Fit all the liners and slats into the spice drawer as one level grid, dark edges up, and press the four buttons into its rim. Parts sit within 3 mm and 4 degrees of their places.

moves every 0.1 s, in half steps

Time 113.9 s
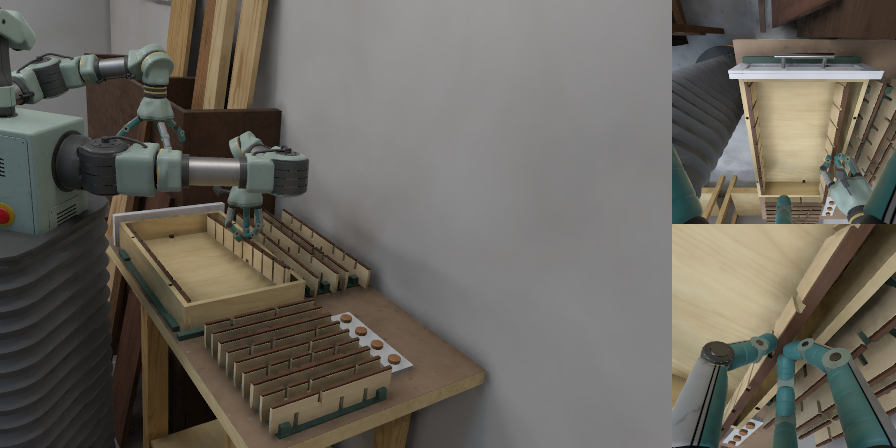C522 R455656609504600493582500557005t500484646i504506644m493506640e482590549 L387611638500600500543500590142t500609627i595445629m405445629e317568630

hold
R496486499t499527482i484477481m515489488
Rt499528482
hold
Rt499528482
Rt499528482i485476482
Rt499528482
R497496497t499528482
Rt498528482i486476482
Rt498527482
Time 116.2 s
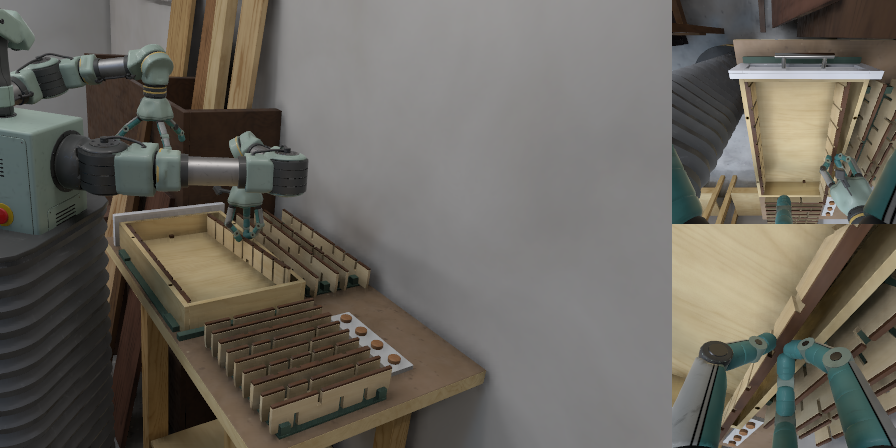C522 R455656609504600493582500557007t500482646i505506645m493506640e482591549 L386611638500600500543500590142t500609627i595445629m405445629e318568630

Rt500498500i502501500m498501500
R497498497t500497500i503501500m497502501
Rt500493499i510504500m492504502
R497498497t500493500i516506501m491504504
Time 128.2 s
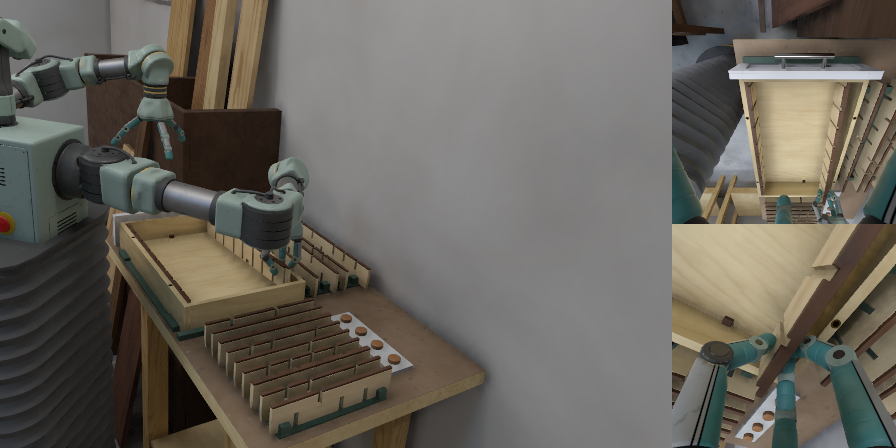C522 R483657569500600500582500557005t500483646i506505644m497505645e477599498 L386612638500600500543500590142t500609627i595445629m405445629e318569629

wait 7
R494492497
R493490496500502500500
R490490496
R487490493500502500500
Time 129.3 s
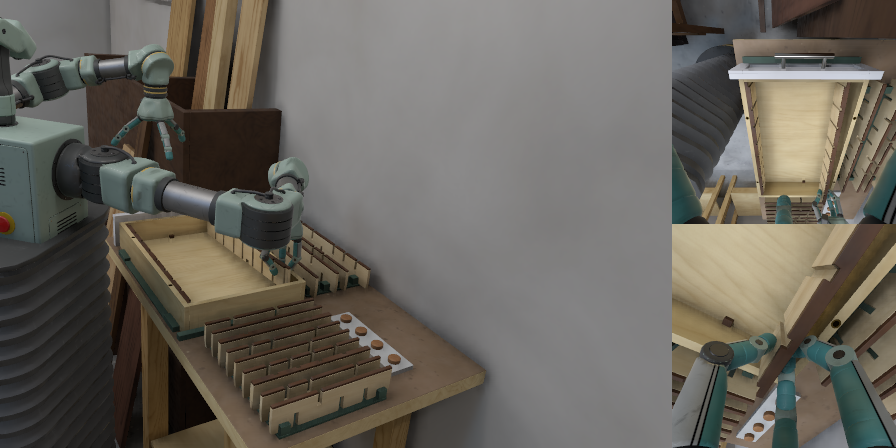C522 R483658569500600500583500556005t500484646i506506644m497505645e477599498 L387612638500600500543500590142t500609627i595445629m405445629e318569629

R487490493500502500500
R486490492
R484490490500502500500
R482492490500502500500
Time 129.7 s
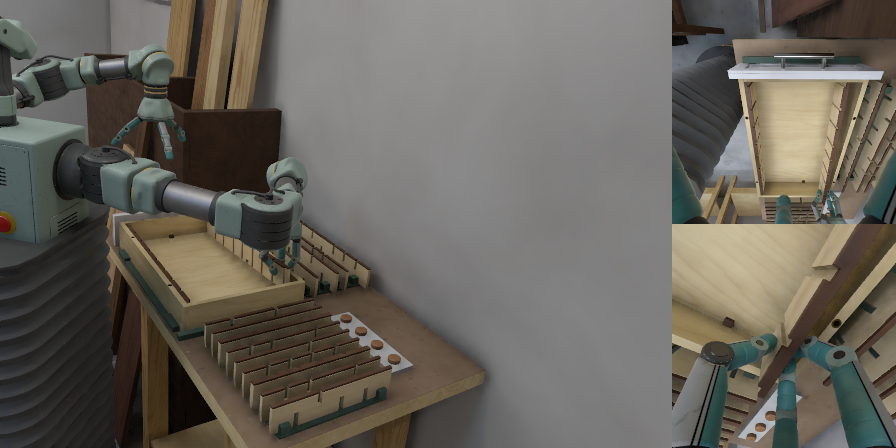C522 R483657568500600500583500556005t500484646i506506644m497506645e477599497 L387612639500600500543500590142t500609627i595445629m405445629e318569629

R480492489t500524485i475483478
R479492487499502501500
R477492486m527478474
R477492486497504503500
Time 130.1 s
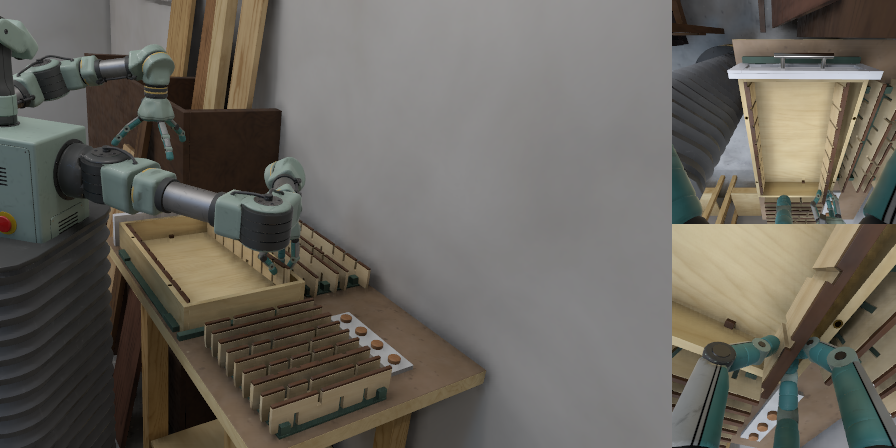C522 R482657568502600501584498555006t500487645i506509644m497509646e477599496 L387612639500600500543500590142t500609627i595445629m405445629e317569629

R475492486m527477473
R476494484i475479477
R475494483497502503500
R475494483
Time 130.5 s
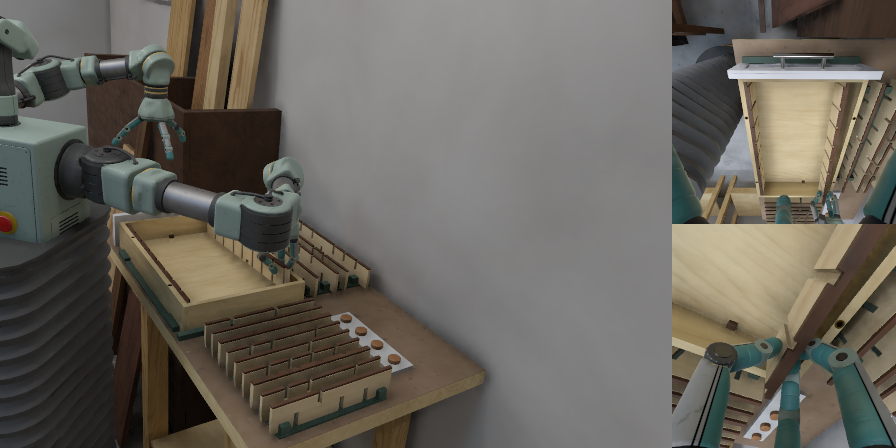C522 R481657568502600501585498553008t500490643i506512645m497512646e476599496 L387612639500600500543500590142t500609627i595445629m405445629e317569629

R473494482497502503500
R470496482
R469496480496502504500
R467494479496502504500
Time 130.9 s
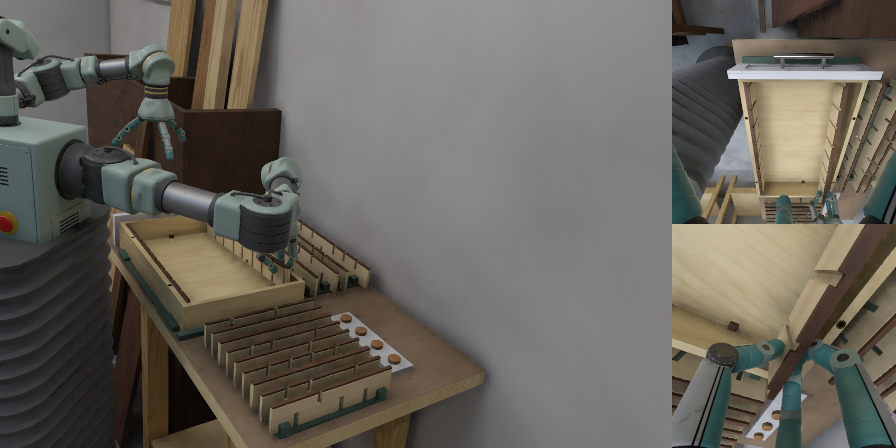C522 R481657567503600501585497552009t500493642i506514645m497515647e476599495 L387612639500600500543500590142t500609627i595445629m405445629e317569629

R467494479497504506500
R465496479t500515490i474474475m528470471
R463496477t500514491
R463496477494502506500
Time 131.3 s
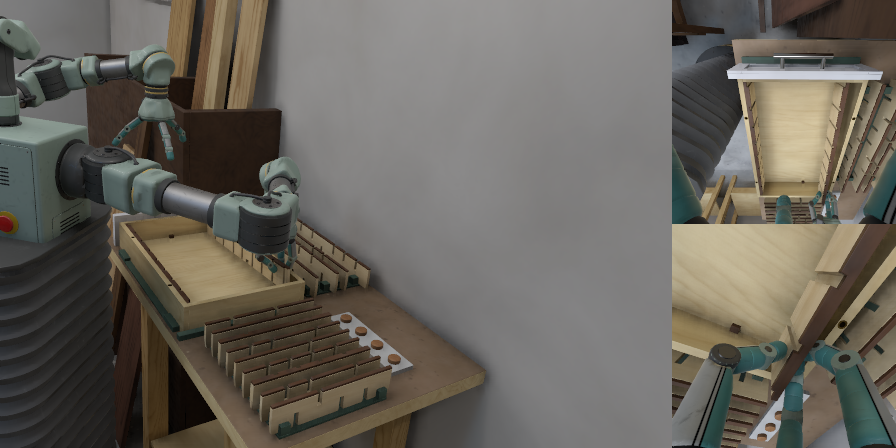C522 R480657567503600502586496551011t500496641i507517646m497518647e475599494 L387612639500600500543500590142t500609627i595445629m405445629e317569629

R494484497500500500500t500512492
hold
Rt500512492i473471474m528467470
hold
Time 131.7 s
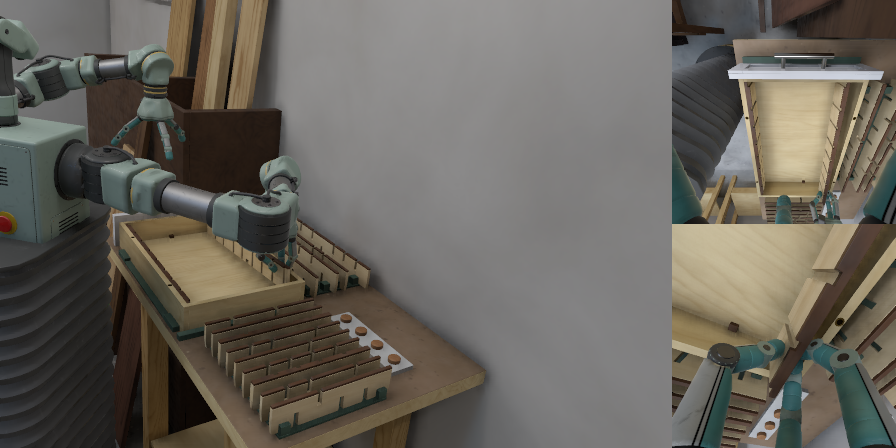C522 R481656567503600503586496550009t500493642i507514646m497515647e476599494 L387612639500600500543500590142t500609627i595445629m405445629e317569629

R489490492t500516489
hold
hold
R487490493
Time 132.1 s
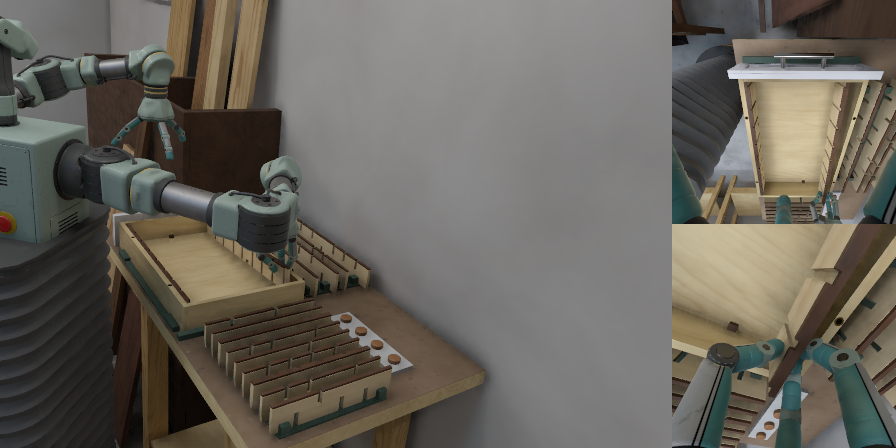C522 R481656567503600503586496551009t500492643i507513646m497514647e476599495 L387612639500600500543500590142t500609627i595445629m405445629e317569629

R489490494
R492490494500498500500
R494492497
R496492499499496501500
